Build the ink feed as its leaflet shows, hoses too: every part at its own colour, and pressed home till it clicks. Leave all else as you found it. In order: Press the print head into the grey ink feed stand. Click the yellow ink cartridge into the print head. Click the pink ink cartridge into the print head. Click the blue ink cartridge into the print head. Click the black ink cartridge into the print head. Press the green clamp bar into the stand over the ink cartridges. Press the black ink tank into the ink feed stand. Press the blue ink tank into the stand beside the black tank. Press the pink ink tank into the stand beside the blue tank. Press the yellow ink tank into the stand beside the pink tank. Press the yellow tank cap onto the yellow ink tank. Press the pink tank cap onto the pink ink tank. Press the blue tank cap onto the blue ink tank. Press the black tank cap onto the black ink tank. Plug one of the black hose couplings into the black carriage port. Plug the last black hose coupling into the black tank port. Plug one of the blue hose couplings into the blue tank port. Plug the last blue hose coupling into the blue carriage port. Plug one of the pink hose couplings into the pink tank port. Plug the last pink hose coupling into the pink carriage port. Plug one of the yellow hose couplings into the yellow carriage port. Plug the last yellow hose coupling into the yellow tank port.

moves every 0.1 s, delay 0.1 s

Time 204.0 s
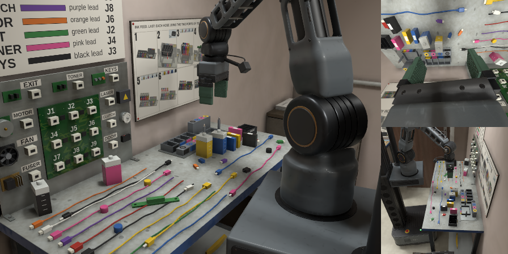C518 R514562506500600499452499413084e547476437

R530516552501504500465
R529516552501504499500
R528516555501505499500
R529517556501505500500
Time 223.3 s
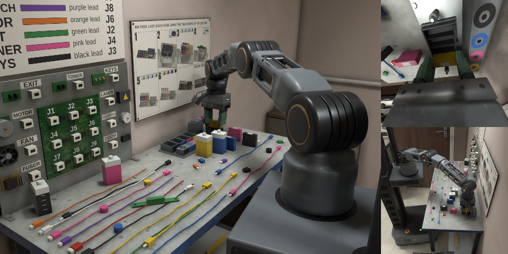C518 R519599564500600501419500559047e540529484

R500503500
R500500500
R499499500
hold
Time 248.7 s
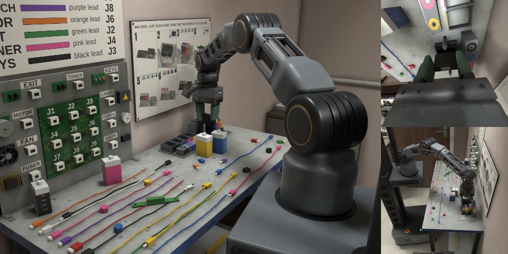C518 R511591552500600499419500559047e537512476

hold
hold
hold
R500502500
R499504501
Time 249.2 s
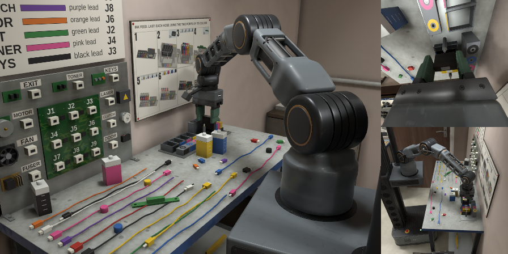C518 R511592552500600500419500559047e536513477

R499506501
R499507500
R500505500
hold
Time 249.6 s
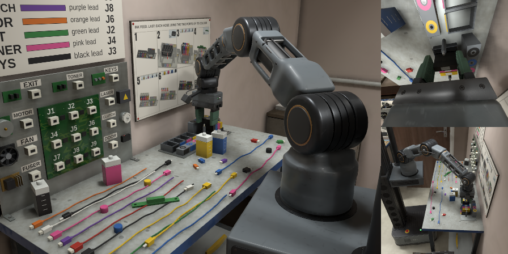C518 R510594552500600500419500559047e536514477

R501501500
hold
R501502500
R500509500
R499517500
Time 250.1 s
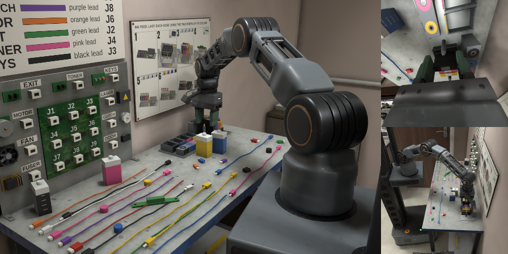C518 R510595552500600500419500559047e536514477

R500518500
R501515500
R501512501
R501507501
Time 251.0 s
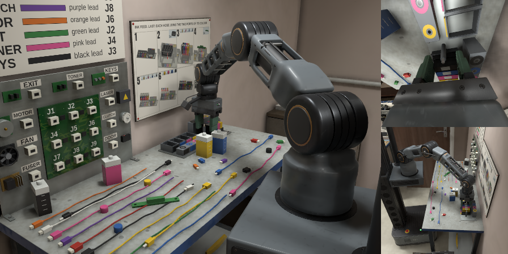C518 R510600552500600500419500559047e536517478

R501501501500500500514
R501501501500500500509
hold
R500501501
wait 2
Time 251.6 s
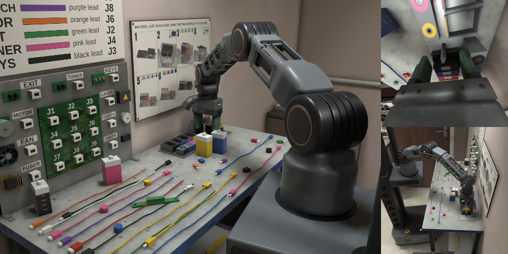C518 R511600552500600499419500559061e536517479

hold
hold
hold
hold
R500487500
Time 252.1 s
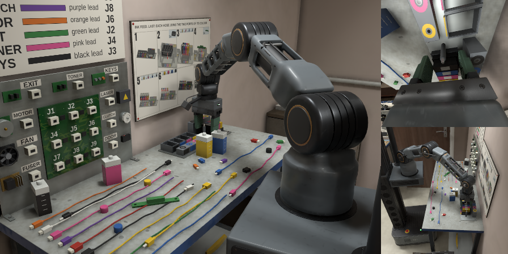C518 R510600552500600500419500559056e536517479

R499474497
R496470486501497500500
R492475471500494500500
R486482456500490500500
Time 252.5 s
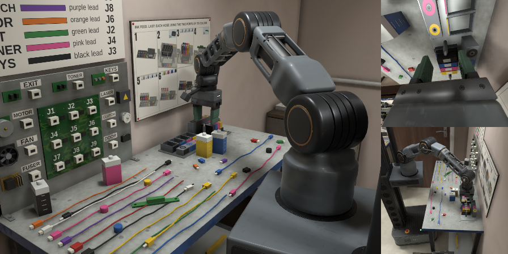C518 R509591548500600500417500556056e536511476

R482488446500487500500
R479492441500486500500
R478493440499486500500
R479494440499486500500
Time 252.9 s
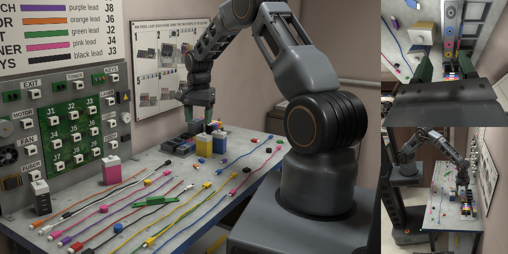C518 R501585526499600501408499540056e534494462

R480496440499486500500
R481497438500486500500
R482498437500486500500
R482498438499486500500
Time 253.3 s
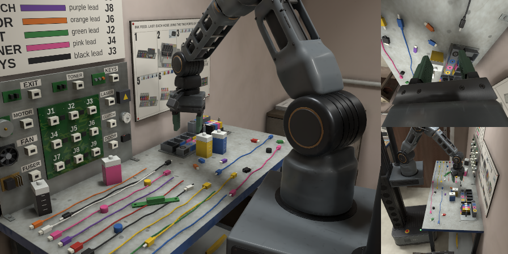C518 R493584500500600501402499521056e533484447

R482497439499486500500
R482496439499486500500
R483495438499486500500
R482495439499486500500
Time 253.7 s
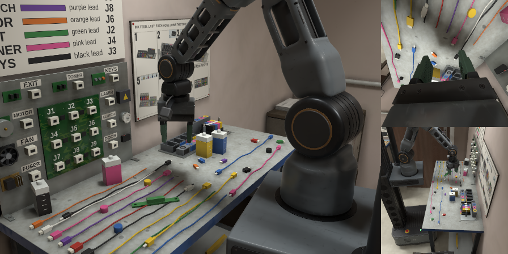C518 R486582474500600500400500500056e534478433

R480496441499486500500
R480501444499486500500
R482507448500487500500
R487514463500491500500
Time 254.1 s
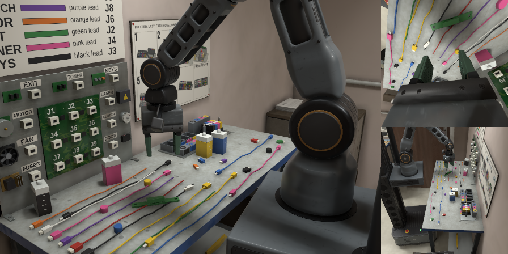C518 R478582450500600500402500480056e535475423

R493519479499496500500
R496516491
R498508496499499500500
R499502499
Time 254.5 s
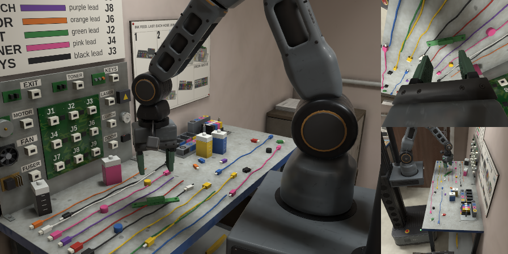C518 R475588442500600500403500474056e530476421

hold
hold
hold
R499512500
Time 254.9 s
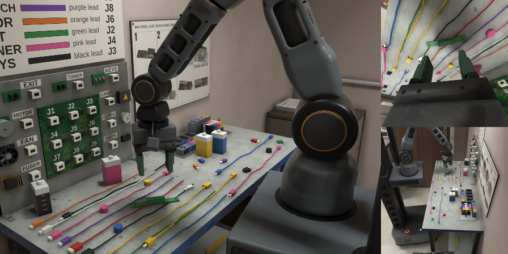C518 R475588441500600500404500474056e529477421

R498525500
R497533500
R498534499
R500530499
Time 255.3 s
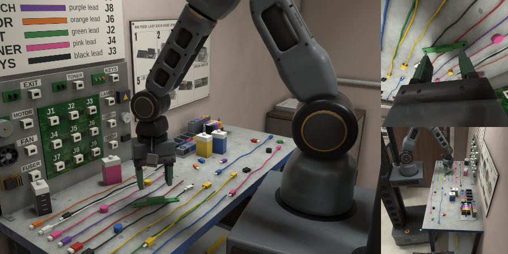C518 R474599441500600500404500474056e523480424

R501525499
R501514499
hold
R500500500
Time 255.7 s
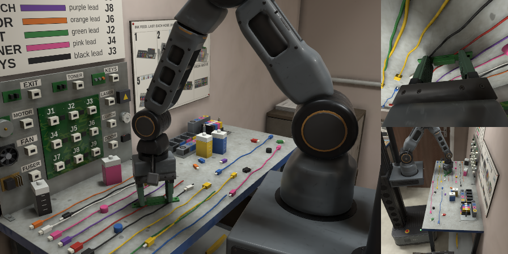C518 R474608441500600500404500474056e515485426

hold
R500500500500500500460
R500500500500500500460
R500500500500500500460
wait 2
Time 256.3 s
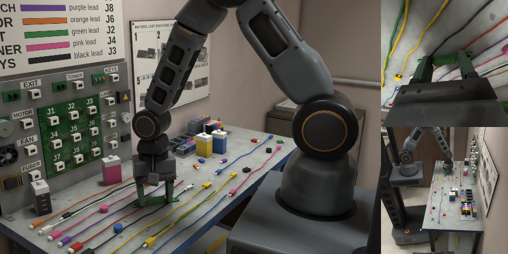C518 R474608441500600500404500474056e515485426

R500500500500500500460
R500500500500500500490
R500500500500500500490
R500497500500500500490
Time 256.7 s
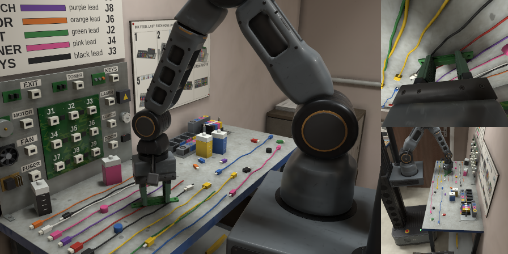C518 R474608441500600500404500474043e515485426

R500485501
R501470502
R504455510500499500500
R508448520500497500500
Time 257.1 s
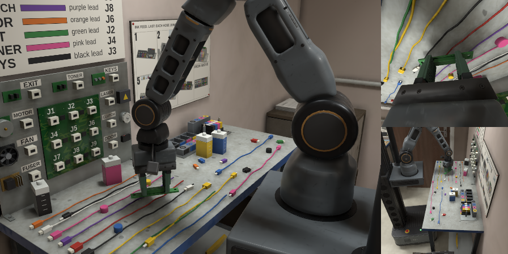C518 R474599442500600500404500473043e520482425

R513456536500494500500
R517469548500492500500
R519484556500491499500
R520495557501491499500
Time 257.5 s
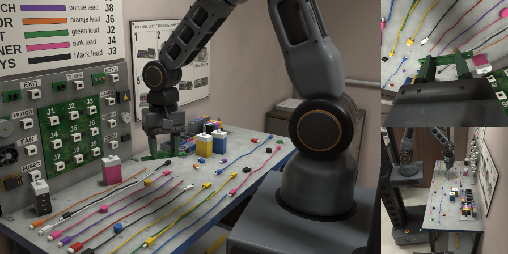C518 R480582458499600499406499465043e534475425

R521501559501490499500
R522503559501490500500
R522503561500490500500
R521501560501490500500
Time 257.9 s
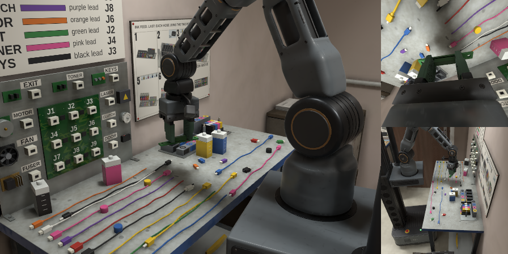C518 R489582482499600499412499452043e535478434

R521500560501490499500
R522500559501490500500
R521501561500490500500
R520501563501491500500
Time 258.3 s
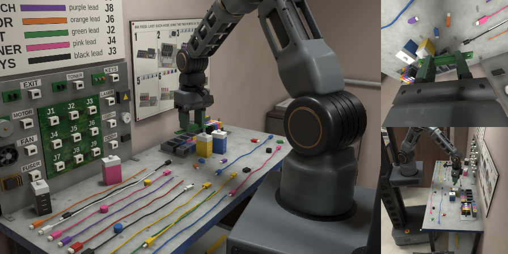C518 R498582507499600499420499440043e535483446

R520502564501490499500
R521503562501490499500
R522503560500490500500
R522503559500491500500
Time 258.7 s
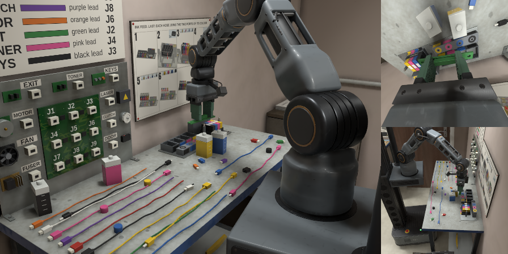C518 R507582533500600499429500429043e536493461

R521506558501491500500
R518511554501491500500
R513518539501493500500
R507523523501496500500
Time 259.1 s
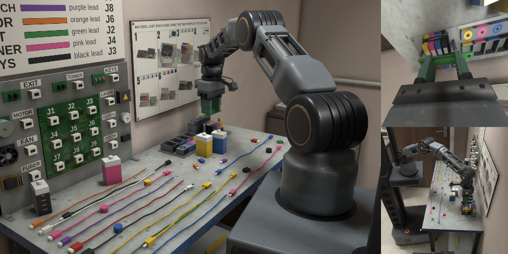C518 R515585555500600499439499421043e538510476

R502517509
R500509503
R500502501
hold
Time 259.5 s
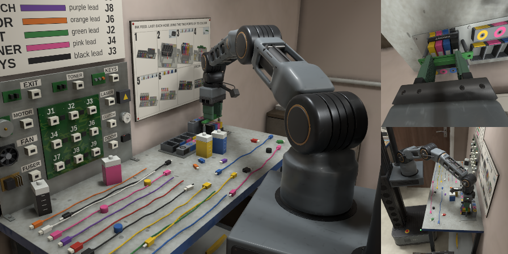C518 R516591559500600500441500419043e539519480

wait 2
R501501499
R501504499
R501507500
R500510500
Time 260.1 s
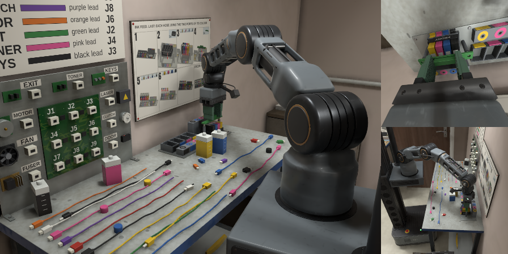C518 R516592559500600500441500419043e539519480

R500512499
R500508499
R500505499
R500502499
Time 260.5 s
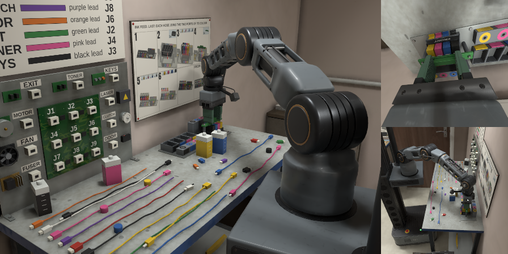C518 R516594559500600500441500419043e539520481

R500499499
R500498499
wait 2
R500498499500500500514
R500498499500500500513
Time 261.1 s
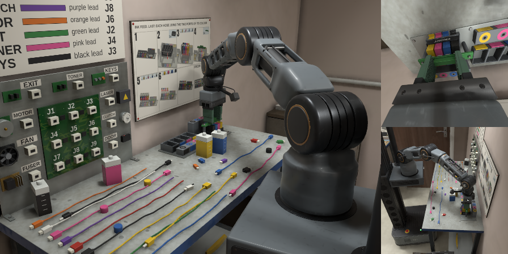C518 R516594559500600500441500419043e539520481

hold
hold
hold
hold
hold
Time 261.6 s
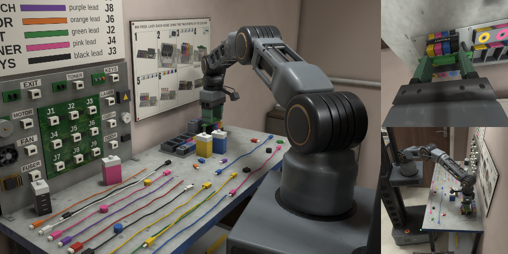C518 R516593559500600500441500419056e539520481

hold
R496489495
R490479487500501501500
R477477473502502502500
R467483461503503503500
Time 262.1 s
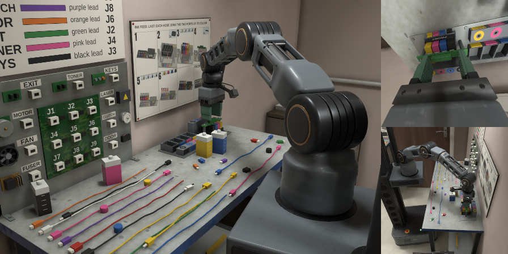C518 R514589557499600500441500420056e538515479

R461488453503503504500
R459491450503504504500
R460493449503504504500
R461494449502503504500
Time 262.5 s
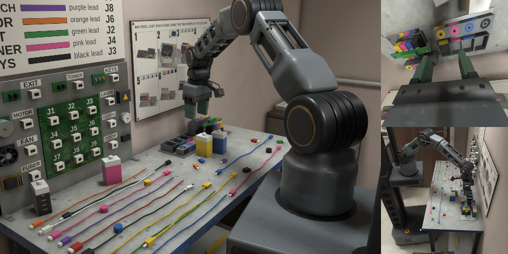C518 R499584538494600505437501422056e534499466

R463496450502503504500
R462497451503504504500
R461497451503504504500
R461497452503503504500
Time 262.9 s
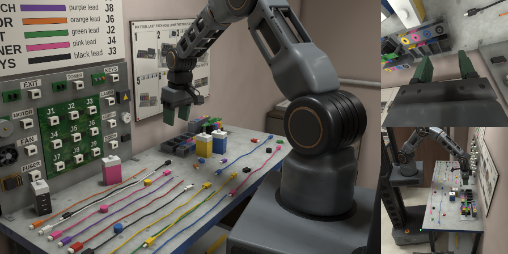C518 R482582517489599511433501426056e529489452

R460498452503503504500
R459498450503504504500
R459497450503504504500
R460497451503503504500
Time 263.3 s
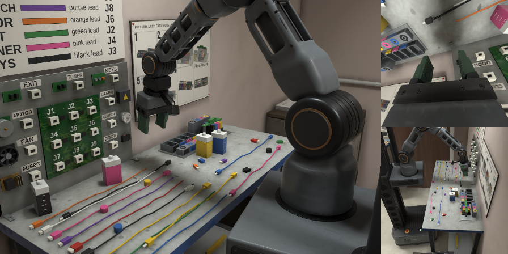C518 R465581496485597516429500430056e525485441

R460496450504503504500
R460497448504504504500
R460498448503504504500
R462499451503504504500
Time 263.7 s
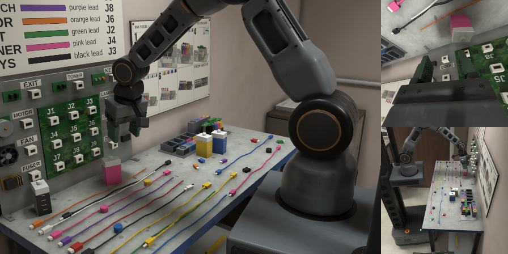C518 R448579475480595523425501434056e520484431

R462497453504504503500
R461495451504503503500
R461496451504503504500
R461497453504504504500
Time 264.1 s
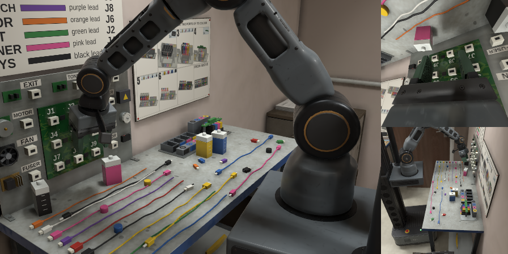C518 R431578454478593530422501438056e512486422

R462502453503504503500
R464507454503503503500
R476514468502502502500
R488517483501501502500
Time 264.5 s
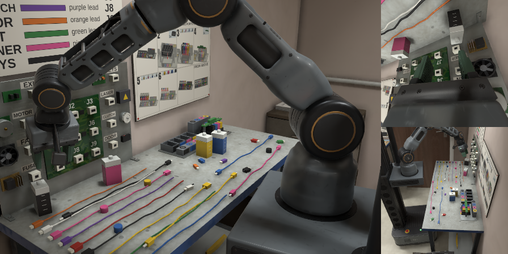C518 R415579434475590536418500442056e503494413

R496514495
R499507499
R500503501500500500500
hold
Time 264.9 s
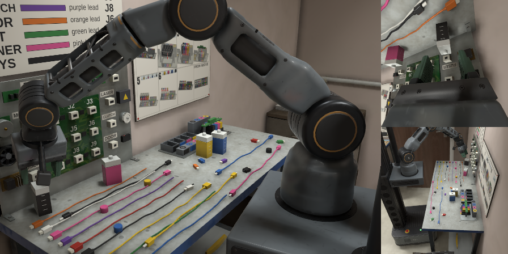C518 R412584430474589537418500443056e499498411

hold
hold
R497509503500500500485
R494518505
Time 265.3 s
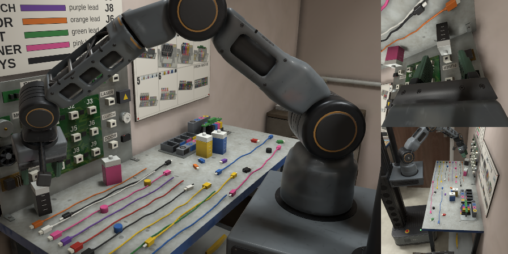C518 R412585430474589537418500443056e499498411

R495524504500501500500
R498523501
R500521499
R501519500
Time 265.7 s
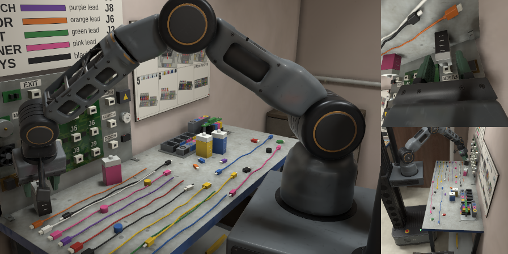C518 R410594431475589537417500444042e495503411

R500512500
hold
R500499500
hold
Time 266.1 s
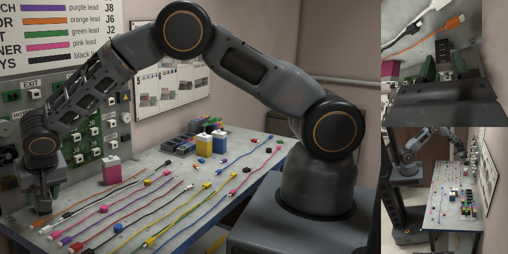C518 R410599431474589537417500444041e493506411

hold
hold
R500500500500500500460
hold
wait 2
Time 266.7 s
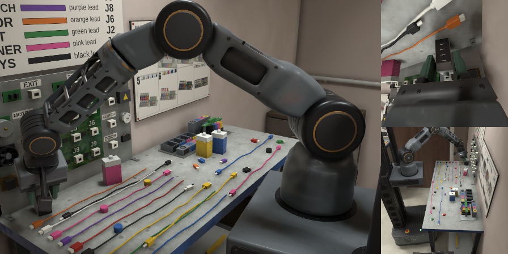C518 R410598431474589537417500444033e493506411

hold
hold
R500491500
R501476501
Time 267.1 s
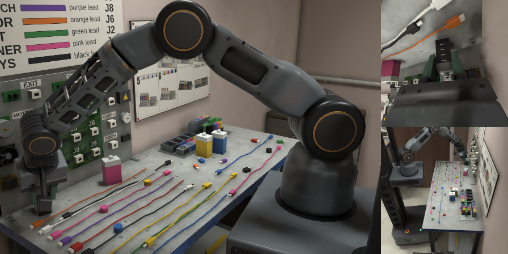C518 R410598431475589537417500444030e493506411

R503459503
R507445506500499500500
R515445513500498500500
R527459525500497500500
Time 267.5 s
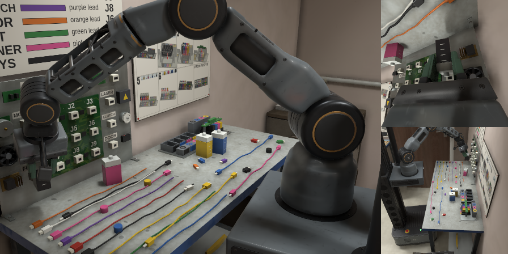C518 R412580433474589537418499443030e499498412

R536477537500496499500
R542491544500495499500
R544498547500495500500
R545499549501495500500
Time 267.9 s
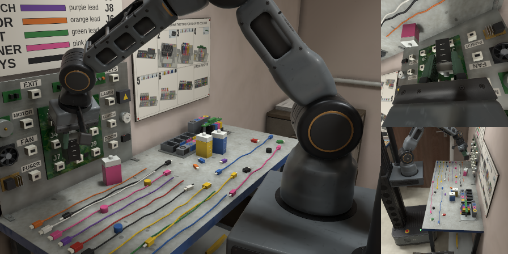C518 R428571449472589535422500438030e513485417

R543499550501495500500
R540500550500495500500
R539500550500495499500
R540498551500495499500
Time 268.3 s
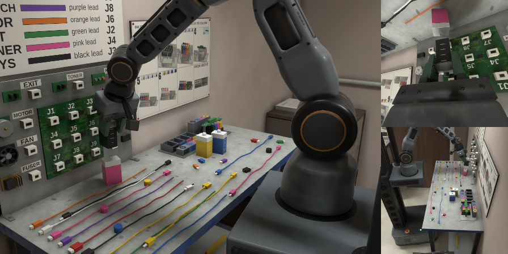C518 R446571470469589533427499432030e525479424

R540498551500495500500
R539498553501494500500
R538499554501494499500
R535499554501494500500
